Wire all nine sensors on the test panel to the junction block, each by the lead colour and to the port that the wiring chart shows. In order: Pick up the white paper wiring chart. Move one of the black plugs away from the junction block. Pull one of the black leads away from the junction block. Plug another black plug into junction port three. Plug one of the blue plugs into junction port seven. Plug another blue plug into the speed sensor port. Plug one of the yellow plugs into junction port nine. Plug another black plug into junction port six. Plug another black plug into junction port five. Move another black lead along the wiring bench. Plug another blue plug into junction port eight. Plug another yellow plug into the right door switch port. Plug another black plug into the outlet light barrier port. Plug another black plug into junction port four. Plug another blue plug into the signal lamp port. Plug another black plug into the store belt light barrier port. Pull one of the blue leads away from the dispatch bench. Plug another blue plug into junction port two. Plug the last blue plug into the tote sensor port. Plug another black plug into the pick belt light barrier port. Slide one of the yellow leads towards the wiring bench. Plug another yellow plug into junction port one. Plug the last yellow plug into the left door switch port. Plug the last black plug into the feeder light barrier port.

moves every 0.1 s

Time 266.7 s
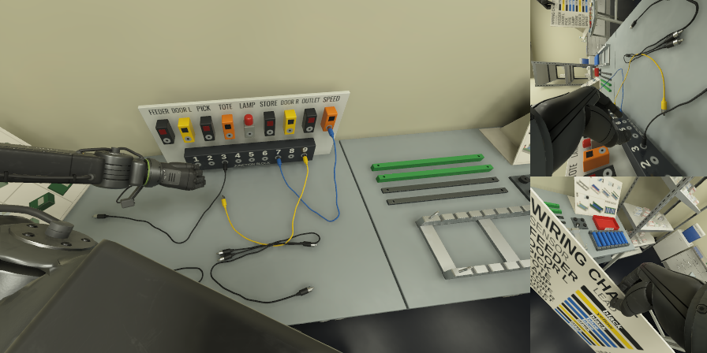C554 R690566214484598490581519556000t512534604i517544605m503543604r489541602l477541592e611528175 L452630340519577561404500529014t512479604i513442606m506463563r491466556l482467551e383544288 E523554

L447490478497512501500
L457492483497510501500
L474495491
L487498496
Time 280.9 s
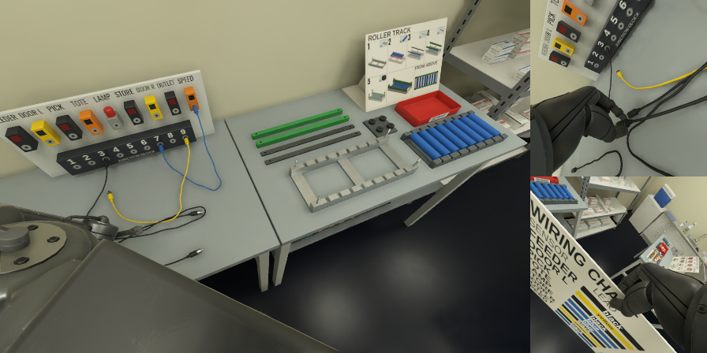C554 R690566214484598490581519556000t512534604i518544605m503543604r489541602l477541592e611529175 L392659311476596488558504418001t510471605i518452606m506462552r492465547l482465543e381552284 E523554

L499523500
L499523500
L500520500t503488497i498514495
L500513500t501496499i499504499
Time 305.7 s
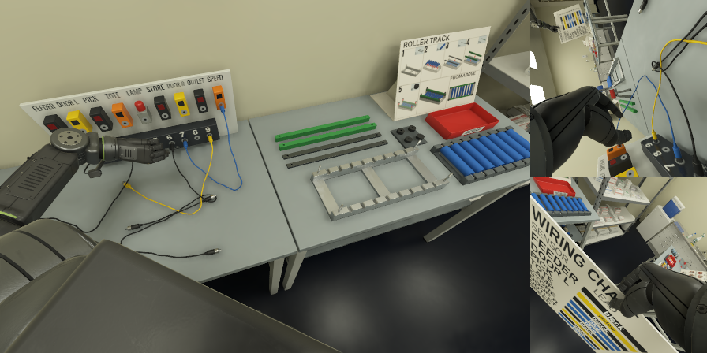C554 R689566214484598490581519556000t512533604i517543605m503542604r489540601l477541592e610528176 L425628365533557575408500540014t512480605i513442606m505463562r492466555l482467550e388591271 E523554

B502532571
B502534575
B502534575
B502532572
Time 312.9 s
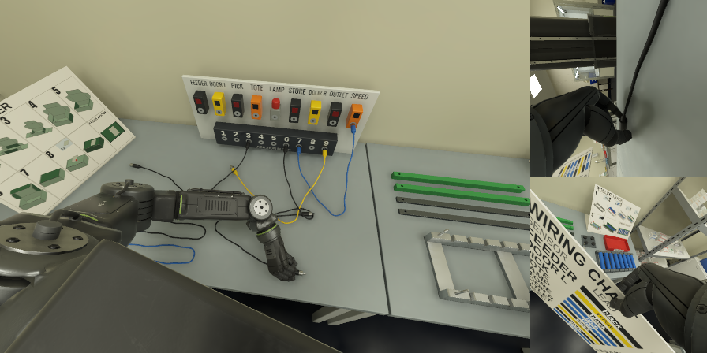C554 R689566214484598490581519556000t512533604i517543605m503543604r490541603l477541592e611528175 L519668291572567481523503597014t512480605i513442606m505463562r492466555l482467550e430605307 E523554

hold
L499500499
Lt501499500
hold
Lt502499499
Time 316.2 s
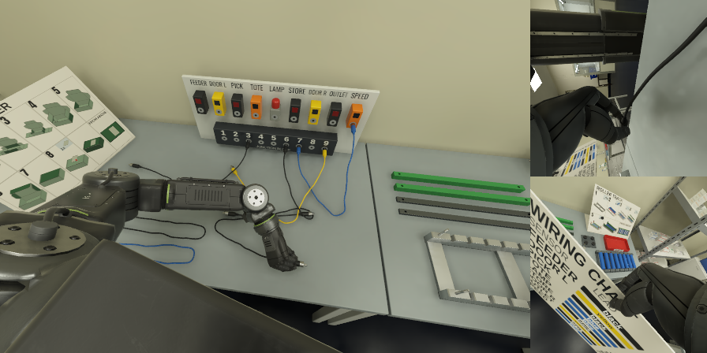C554 R689565214484598490581519556000t512533604i517543605m503542604r489540602l477541592e611528175 L518656294573567487515503599004t513473604i514451605m506463556r491465550l482466545e425600310 E523554

L487471535501475501500
L485467541501471501500t501494498i501506498r500499499
L486465543501469500500t501492497i501508497m500500499l500500499
L486464543501468500500t501491497i501509497m500499498r500499498e468471497
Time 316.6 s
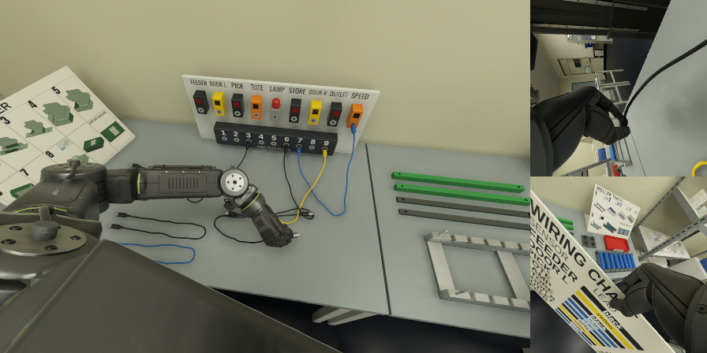C554 R689565214484598490581519556000t512533604i517543605m503542604r489540602l477541592e611528175 L515646307573568509486502599003t513473604i514451605m506463555r491465549l482466545e413592309 E523554

L486464543501468500500t501490497i501510496l500499498e471469498
L486464543501468500500t501488497i502511496m500499498
L487466543501469499500t501488496r500499499
L488473543503470496500
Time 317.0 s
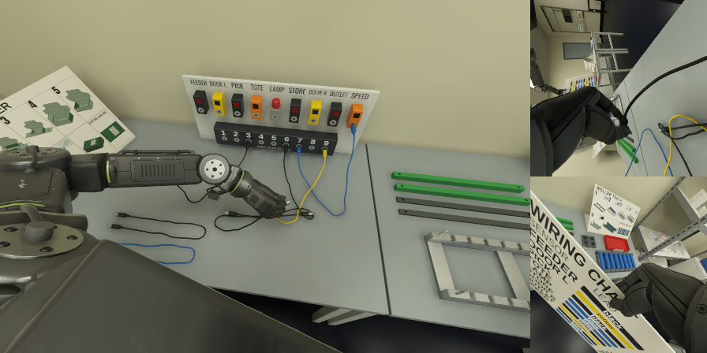C554 R689565214484598490581519556000t512533604i517543605m503542604r489540602l477541592e611528175 L510633324562568539446500584003t513473604i514452605m506462553r491464547l481465543e404582309 E523554

L489484543506471493500
L491500543510473490500i501512495
L493514543514475488500
L495524545514476489500
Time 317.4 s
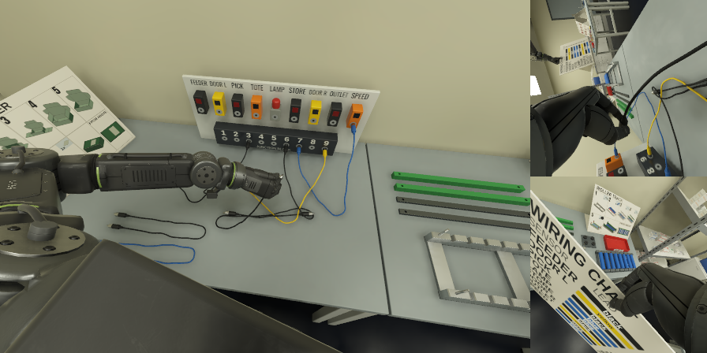C554 R689565214484598490581519556000t512533604i517543605m503542604r489540602l477541592e611528175 L508632339553558561425500566003t513473604i514452605m506462553r491464547l481465543e401580307 E523554

Rt501530482r501496498 L496529548511475492500
L495531552504474497500
L492532555497471501500
L492530554489472504500
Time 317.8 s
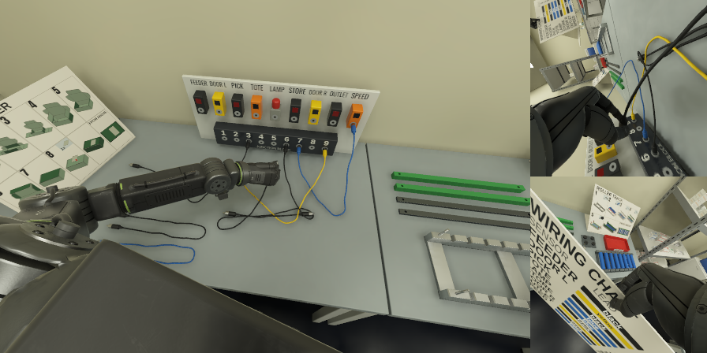C554 R690565214484598490581519556000t512533604i517543605m503543604r489541602l477541592e611528175 L507642359533552579408501538003t513473604i513452605m506462553r491464547l481465543e408597299 E523554

L493528550484474506500e544541491
L496524545484480505500e541525505
L499521541487486504500e537513514
L501519539492492503500e532503520
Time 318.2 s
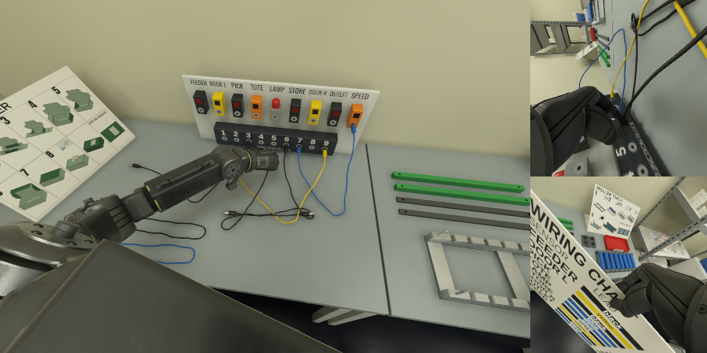C554 R689566214484598490581519556000t512533604i517543605m503543604r489541602l477541592e611528175 L505650374513566574401501517003t513473604i513452605m506462553r491464547l481465543e420607299 E523554

L502517537496496502500
L503516533
L503513528
L502509519
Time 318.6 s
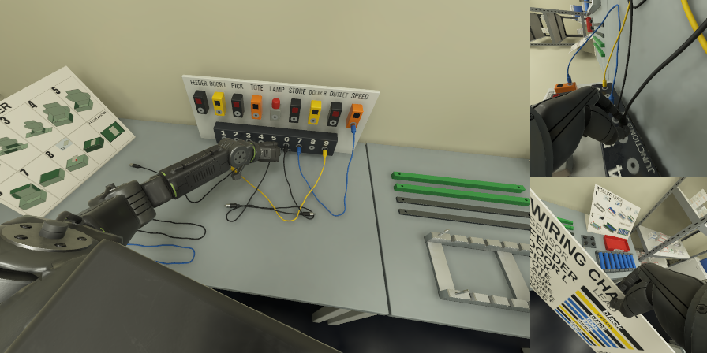C554 R689565214484598490581519556000t512533604i517543605m503543604r489541602l477541592e611528175 L507656385511568573401500515003t513473604i513452605m506462553r491464547l481465543e429606306 E523554

hold
Lt500490497i501509497
L498500500t500494499i501505499
Lt500496499i501504499m500501501r500501500
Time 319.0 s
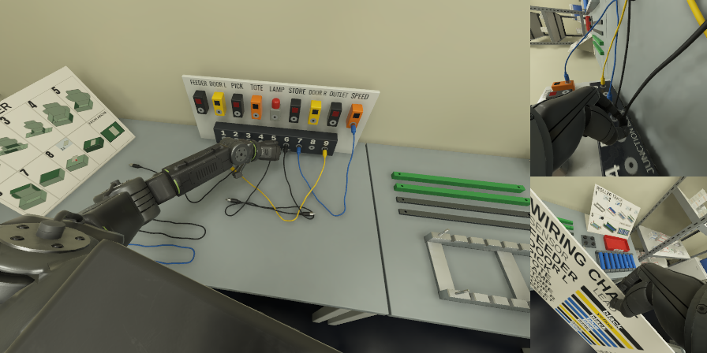C554 R689565214484598490581519556000t512533604i517543605m503543604r489541602l477541592e611528175 L507656387511568573401500515004t513473604i513451605m506462553r491464547l481465543e431605308 E523554

Lm500501502r500501501l501501501
hold
Lr500500501
L500499502
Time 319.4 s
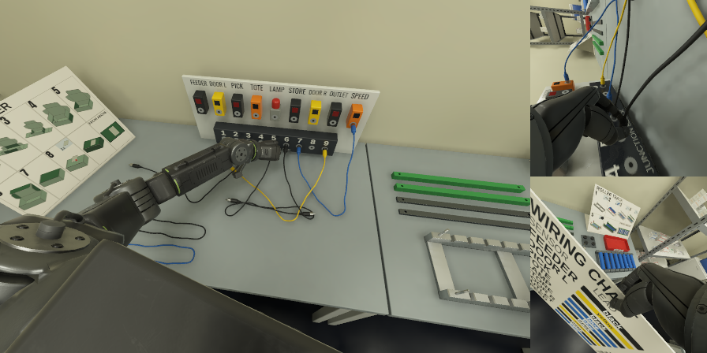C554 R689566214484598490581519556000t512533604i517543605m503543604r489541602l477541592e611528175 L507657387511568573401500515004t513474604i514451605m506463555r492465548l482466544e431605308 E523554

L501499504
L501499505
L500500505
L500500505
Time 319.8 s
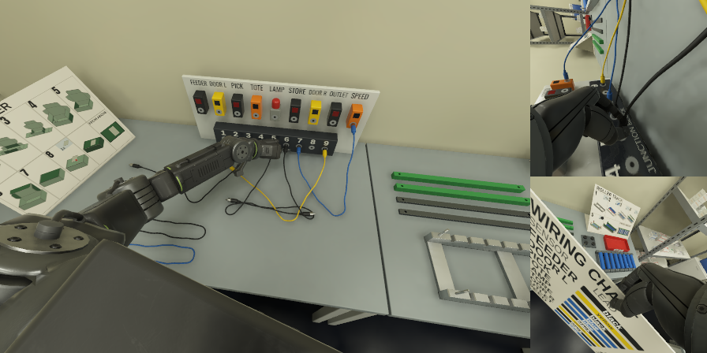C554 R689566214484598490581519556000t512533604i517543605m503543604r489541602l477541592e611528175 L508657389511568573401500515004t513474604i514451605m506463555r492464548l482466544e433605309 E523554

L500499505
L499499505
L499499505
L499500504
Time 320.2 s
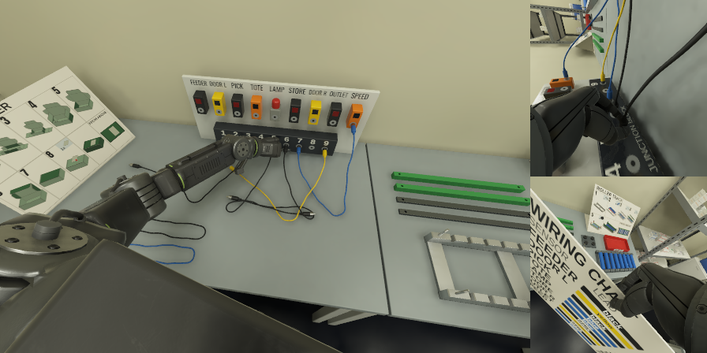C554 R689566214484598490581519556000t512533604i517543605m503543604r489541602l477541592e611528175 L508656391511568573401500515004t513474604i514452605m506463555r492464548l482466544e434604310 E523554

Lt500494498i500505498m500500501r500500501l500500501
Lt500493498i501506498
Lt500491498i501508498m500500499r500500499l500499500
Lt499490498i501509497l500499499
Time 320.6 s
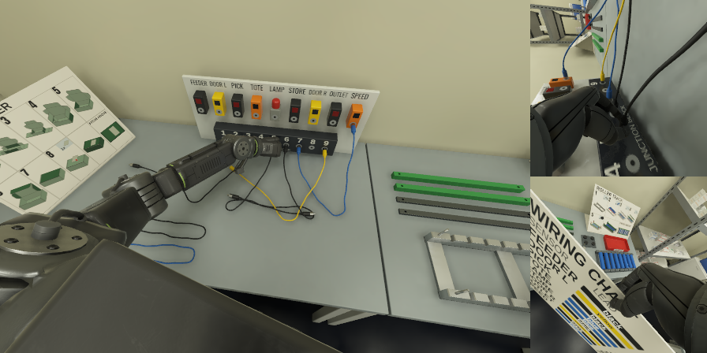C554 R689566214484598490581519556000t512533604i517543605m503543604r489541602l477541592e611528175 L508657391511568573401500515003t513473604i514452605m506463555r492464549l482465544e435604310 E523554

Lt499489497i501510496
Lt500486495i502513494
Lt501477490i504522489
Lt503470485i506528484
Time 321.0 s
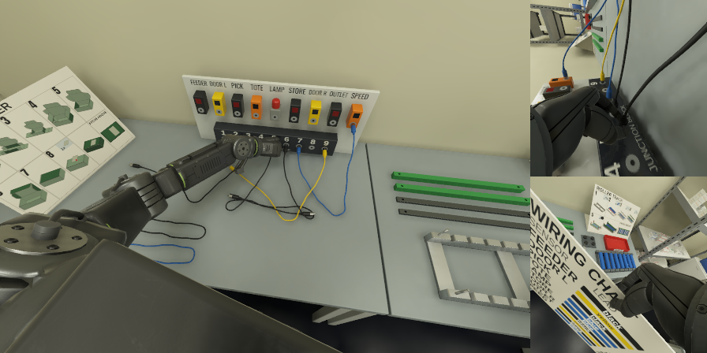C554 R689566214484598490581519556000t512533604i517543605m503543604r489541602l477541592e611528175 L508657391511568573401500515002t513473604i514452605m506463554r492465548l482465544e435604310 E523554

L499499503t503470485i506528483m500499499r500499499
L499499506t503470485i506529483l500500499
L499499509
L498500511
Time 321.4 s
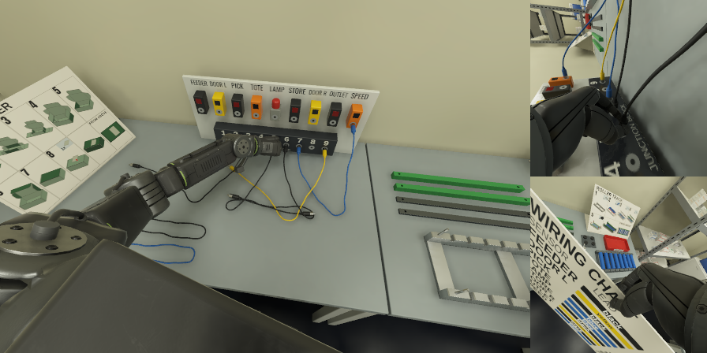C554 R689566214484598490581519556000t512533604i517543605m503543604r489541602l477541592e611528176 L508657393511568572401500515002t514472604i514452605m506462553r492464547l481465543e436604311 E523554

hold
L498500508
hold
L498500506
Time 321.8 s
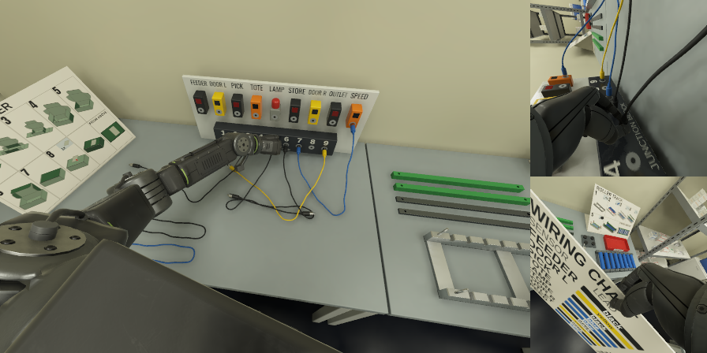C554 R689566214484598490581519556000t512533604i517543605m503543604r489541602l477541592e611528176 L508657394511568572401500515002t514472604i514452605m506462553r492464547l481465543e437603312 E523554

hold
hold
L498500502
L499500499
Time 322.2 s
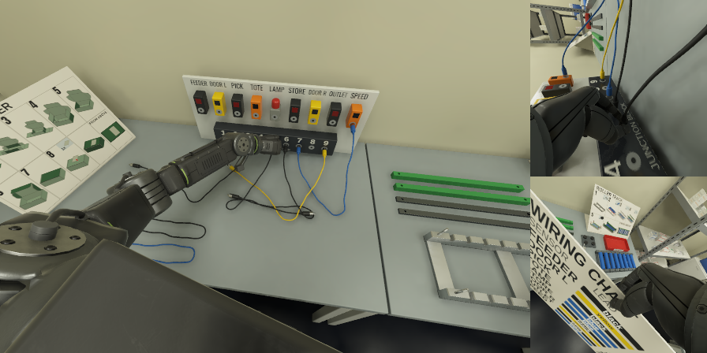C554 R689566214484598490581519556000t512533604i517543605m503543604r489541602l477541592e611528176 L508657394511568572401500515002t514472604i514452605m506462553r492464547l481465543e437603312 E523554

L499500496
L499499494
hold
L499499495t501477490i504524488m500500499
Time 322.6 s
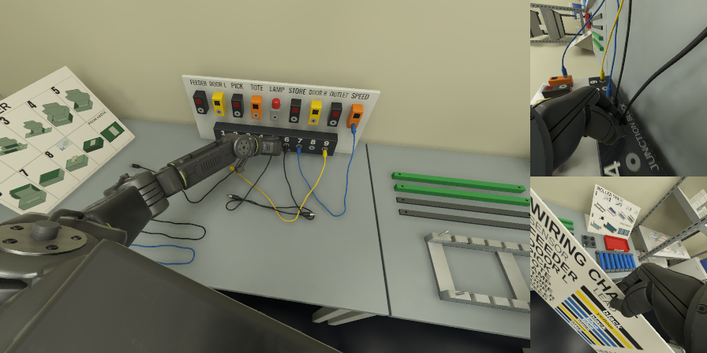C555 R689565214484598490581519556000t512533604i517543605m503543604r489541602l477541592e611528174 L508657392511568573401500515002t512472604i513452605m506462553r492464547l481465543e436604310 E523554

Lt502476489i505525487
Lt503473487i506527484
Lt505471485i506530481
Li506530482
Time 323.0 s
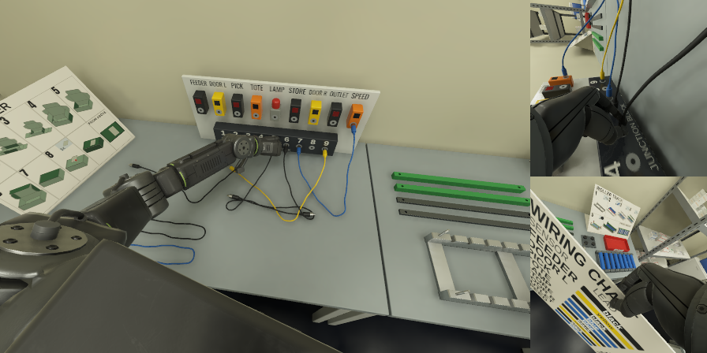C555 R689565213484598490581519556000t512533604i517543605m503543604r489541602l477541592e611528174 L508657392510568573401500514002t511471604i513452605m506462552r492464547l481465543e435604310 E523554

L500499498t502484494i503516493
L500499501t500500501i500499500
L500499503t500501500
Lt500501500i500498500
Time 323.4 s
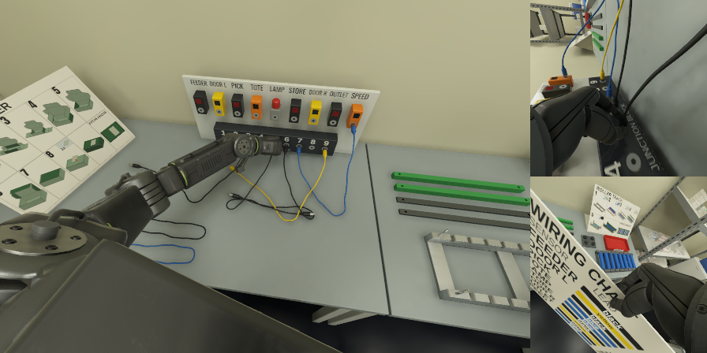C554 R689565214484598490581519556000t512533604i517543605m503543604r489541602l477541592e611528175 L509657393511568573401500515005t511474604i513450605m506462552r492464547l481465543e436604311 E523554

Lt500501499i500498500
Lt500502499i500497500
Lt500505500i499494500m500501504r500502502l500501503
Lt501506500i499494500m500501503r500501503
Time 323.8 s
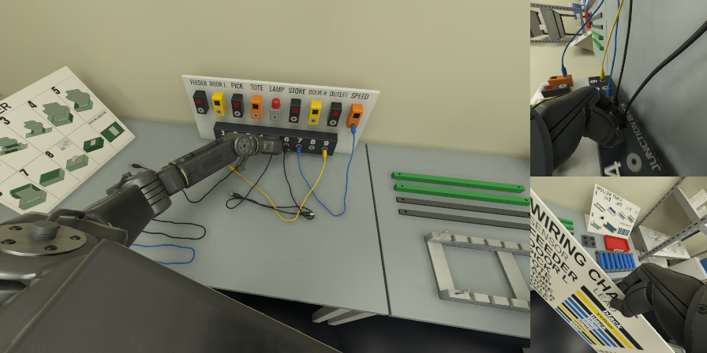C554 R689566214484598490581519556000t512533604i517543605m503543604r489541602l477541592e611528175 L509657393511568573401500515010t511477604i513446605m506463554r492465548l481465544e437603311 E523554

L498495496t501503501m500501506r500502506l501502505
L496487492m500500503r500500504l500500503
L491480488500498500500m500502504r500500502l500500502
L484476486500496500500t501499500m500501503r500500502l500500501
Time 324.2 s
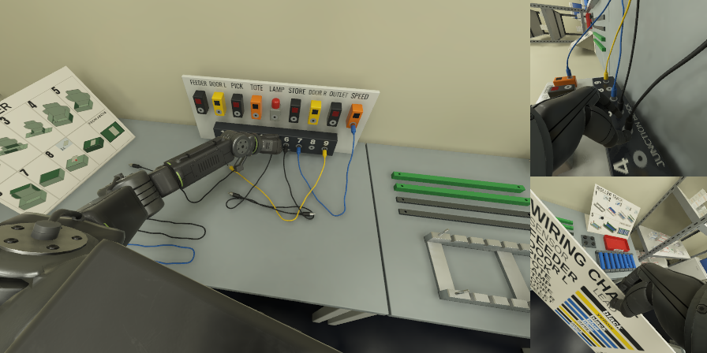C554 R689566214484598490581519556000t512533604i517543605m503543604r489541602l477541592e611528175 L507652391510568573401500514013t512479605i513443605m506464559r492465552l481466548e433603310 E523554

L471477486499491499500
L455480488498485499500m499500502l501500501
L441483489497480500500r500500502
Rt500530484r502495498 L434485490497477500500m500499501l500500501
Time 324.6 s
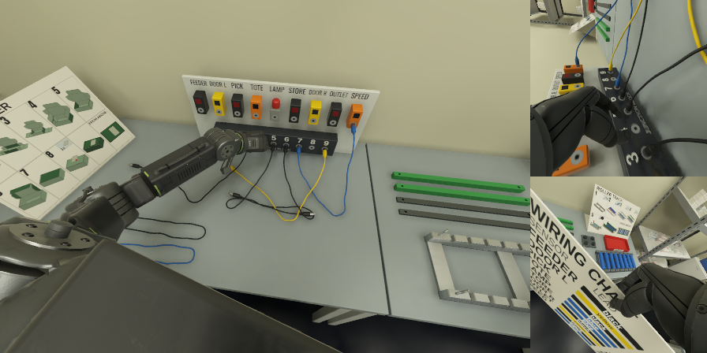C554 R689565214484598490581519556000t512533604i517543605m503543604r489541602l477541592e611528175 L492646386497570571400500496013t513479604i513442605m505465561r492466555l482466549e421604303 E523554

L432485490497476500500m500499501
L431485491497476499500
L431485491497476499500l501501501e471499469
L431486491497476499500e474498469
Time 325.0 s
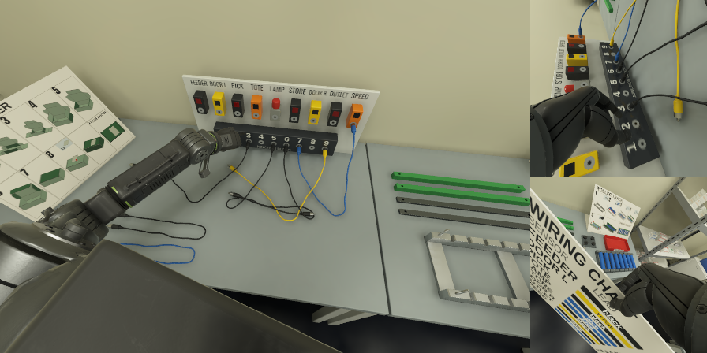C554 R689565214484598490581519556000t512533604i517543605m503543604r490541602l477541592e611528175 L472641384482572566404501473013t513479604i513442605m505464562r492466556l482467550e410604293 E523554

L431486491498476500500
L431486491498476500500
L430486491497476499500
L430486491497476499500
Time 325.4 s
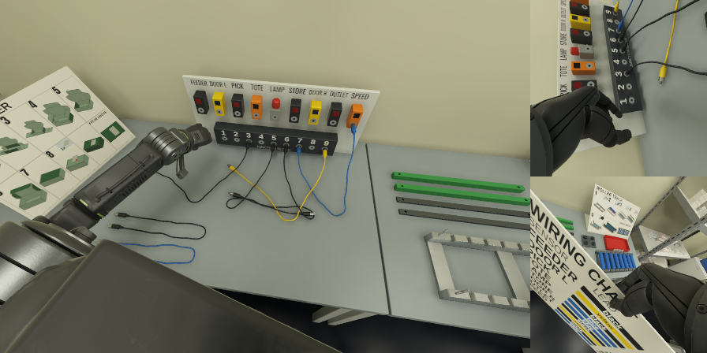C554 R690566214484598490581519556000t512533604i517543605m503542604r490541602l477541592e611529175 L446636380464575555417501445013t513479604i513442605m505464562r492466556l482467550e401601284 E523554

L430486491497476499500
L430486491498476499500
L430486491498476498500
L431486491498476498500e492497482
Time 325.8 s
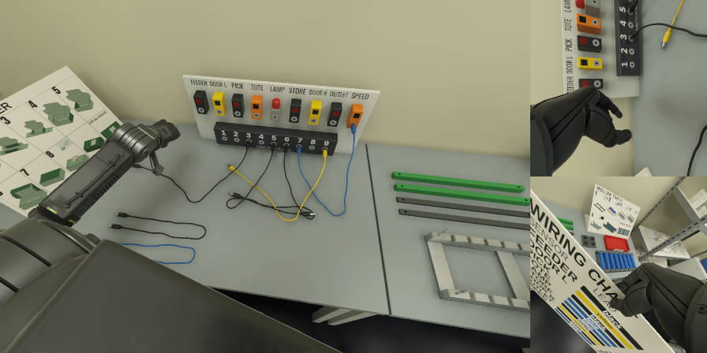C554 R690566214484598490581519556000t512533604i517543605m503542604r490541602l477541592e611529175 L422631377452577542435501424013t513479604i513442605m505464562r492466556l482467550e395598276 E523554

L437487491498478498500
L448490492498482499500
Rt501530483i499479488 L463494495498487499500
hold
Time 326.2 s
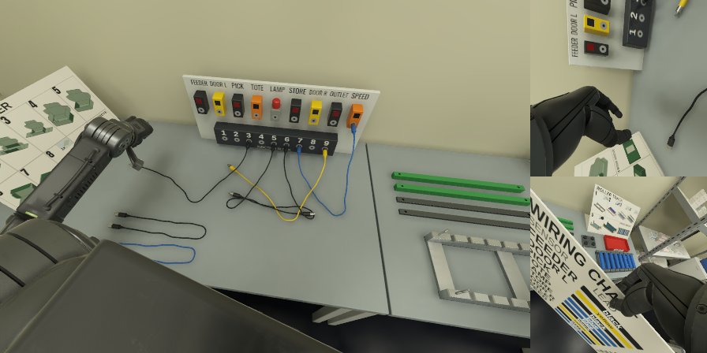C554 R690565214484598490581519556000t512533604i517543605m503543604r490541602l477541592e611529175 L406628375447579531451500413013t513479604i513442605m505464562r492466556l482467550e394597272 E523554

L491500499
L497500499
hold
hold
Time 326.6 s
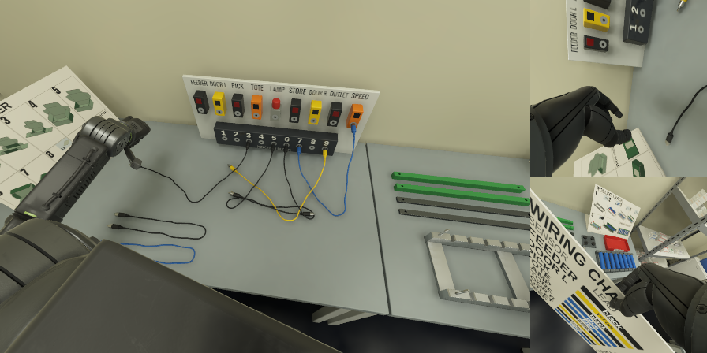C554 R690566214484598490581519556000t512533604i517543605m503543604r490541602l477541592e611529175 L405628375446579529452500412013t513479604i513442605m505464562r492466556l482467550e393597272 E523554

L509502495502502503500t500495500i500505500
L522505491504505505500
L539509484506510508500i500505500
L551512480508513511500t500492498i501508498r500500499l500500499
